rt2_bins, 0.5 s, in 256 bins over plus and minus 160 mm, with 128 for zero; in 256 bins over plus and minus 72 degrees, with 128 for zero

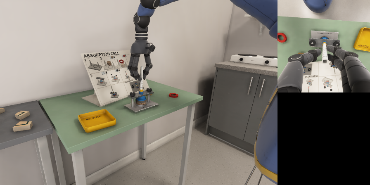R 697 21 165, 0 0 -100, 18 98 0, 14, tips 0 -19 177, 15 17 178, -15 17 178. Base. Camera 169 646 359, 62 -71 -33, -75 -66 1

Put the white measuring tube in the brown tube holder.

0 128 128 128 128 128 128 255 128 134 128 128 130 128 128 122 128 128 128 128
